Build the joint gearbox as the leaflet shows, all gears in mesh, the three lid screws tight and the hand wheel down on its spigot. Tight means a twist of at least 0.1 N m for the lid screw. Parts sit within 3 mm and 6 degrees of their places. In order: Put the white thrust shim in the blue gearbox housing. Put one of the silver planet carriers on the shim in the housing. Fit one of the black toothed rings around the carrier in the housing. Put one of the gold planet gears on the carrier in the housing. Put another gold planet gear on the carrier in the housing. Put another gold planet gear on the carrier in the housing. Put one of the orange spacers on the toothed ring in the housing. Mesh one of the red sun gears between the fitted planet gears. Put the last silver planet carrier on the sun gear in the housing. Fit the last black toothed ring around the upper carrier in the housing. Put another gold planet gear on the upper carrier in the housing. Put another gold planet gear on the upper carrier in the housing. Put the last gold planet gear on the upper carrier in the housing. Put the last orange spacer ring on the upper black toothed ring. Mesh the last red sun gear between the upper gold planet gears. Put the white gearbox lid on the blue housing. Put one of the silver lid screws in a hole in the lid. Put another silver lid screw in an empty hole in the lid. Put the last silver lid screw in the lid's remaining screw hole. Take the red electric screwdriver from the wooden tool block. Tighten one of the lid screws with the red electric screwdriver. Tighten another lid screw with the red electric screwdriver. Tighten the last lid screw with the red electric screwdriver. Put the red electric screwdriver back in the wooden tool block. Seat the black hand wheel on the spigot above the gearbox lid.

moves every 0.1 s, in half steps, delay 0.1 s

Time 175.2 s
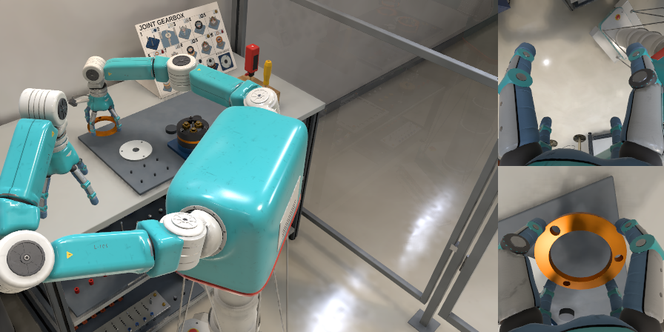C540 R391756607500600500535500594107t500440624i559500625m500560625r439500624e463699600 L415690446500600500533500594126t500573623i573500623m500427623r427500623e418671382

R506414501
R533424496500504500500
R562442492500508500500
R588468493500510500500
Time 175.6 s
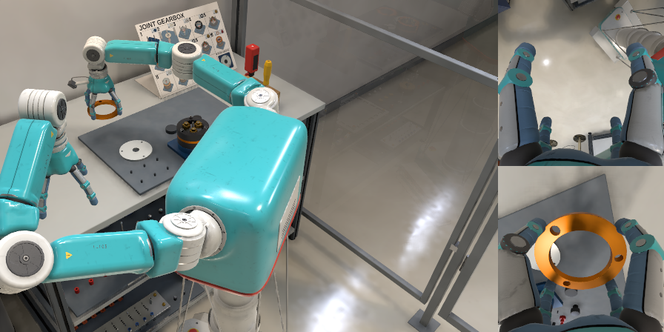C540 R398741606500600500538500593107t500440624i559500625m500560625r439500624e470690607 L415690446500600500533500594126t500573623i573500623m500427623r427500623e418671382

R600490490500510500500
R604498490498510499500
R607498489498508499500
R607498489498508499500
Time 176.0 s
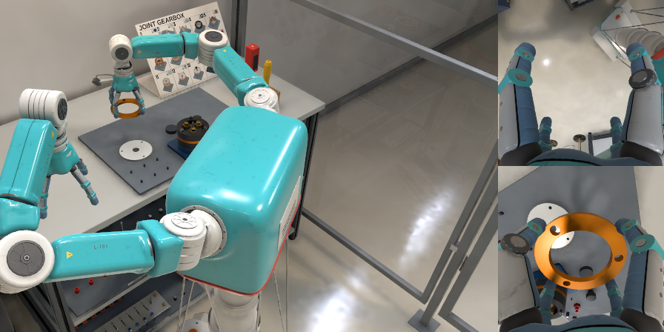C540 R420740604500600500544500590107t500440624i559500625m500560625r439500624e491688621 L415690446500600500533500594126t500573623i573500623m500427623r427500623e418671382

R607498489498510499500e595478534
R605498488498510499500
R604496485500508500500
R607496484501508498500
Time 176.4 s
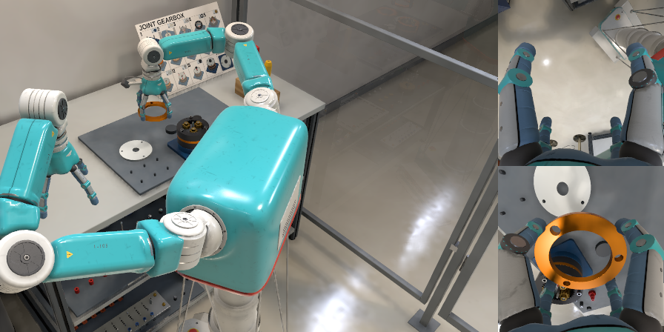C540 R443740602499600500550500587107t500440624i559500624m500560625r440500624e511683627 L415690446500600500533500594126t500573623i573500623m500427623r427500623e418671382

R608494487499510497500
R603496489498510499500
R593502491498508499500
R562516494498506499500
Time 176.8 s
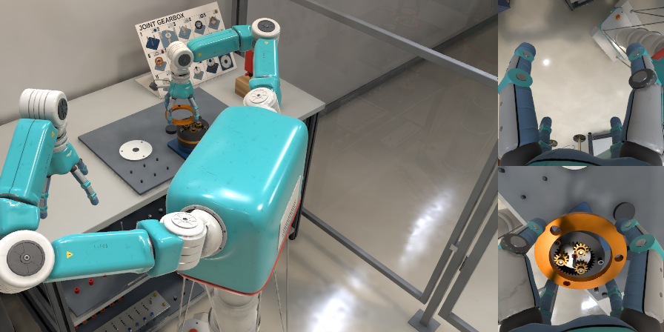C540 R466740599500600500556500583107t500440624i559500624m500560625r440500624e532679627 L415690446500600500533500594126t500573623i573500623m500427623r427500623e418671382

R532528498500504500500
R512524499501502498500
R504512500
R502506501
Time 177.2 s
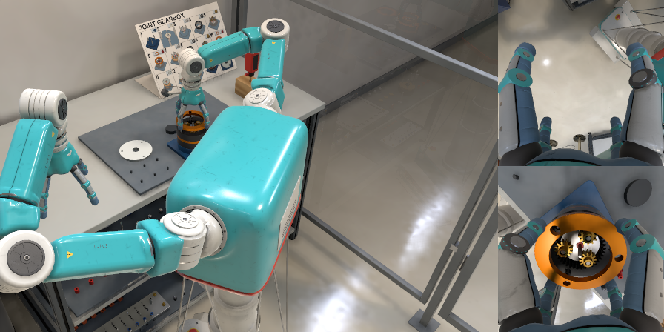C540 R470746599501600500558500582107t500440624i559500624m500560625r440500624e535680627 L415690446500600500533500594126t500573623i573500623m500427623r427500623e418671382

R503504499
hold
R500498500
R500496500
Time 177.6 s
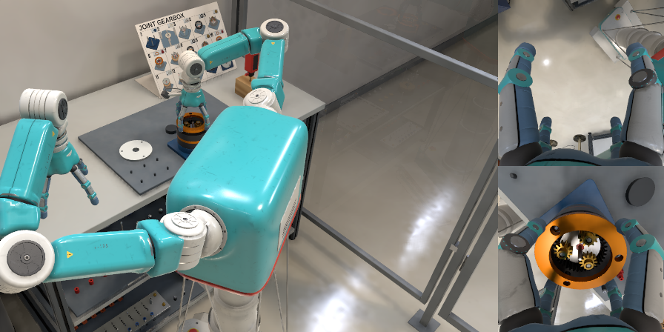C540 R470747599501600500558500582107t500440624i559500624m500560625r440500624e535680627 L415690446500600500533500594126t500573623i573500623m500427623r427500623e418671382

hold
hold
R503498499499502502500
R504502497
R504504497
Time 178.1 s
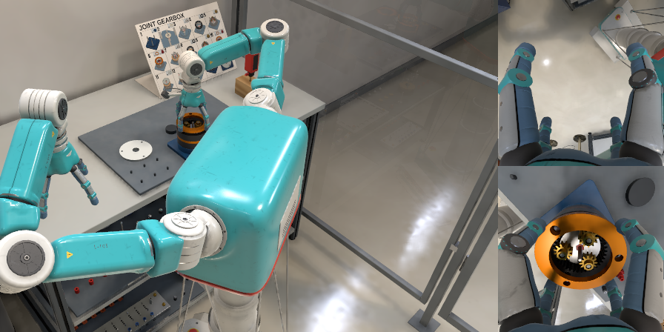C540 R470747599500600500558500581107t500440624i559500624m500560625r440500624e536680627 L415690446500600500533500594126t500573623i573500623m500427623r427500623e418671382

R501506498
R500504500
R502502501
R502500501
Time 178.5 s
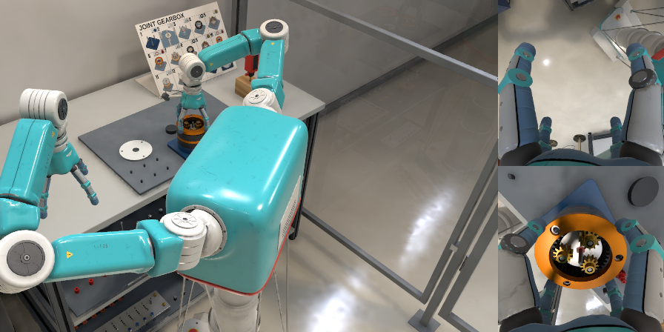C540 R470749599500600500558500581107t500440624i560500624m500560625r440500624e535681627 L415690446500600500533500594126t500573623i573500623m500427623r427500623e418671382

hold
hold
R503498499t500506501i490499501m500490501r510499501
Rt500502501i497500501m500497501r503500501
Rt500499500i501500500m500501500r499500500
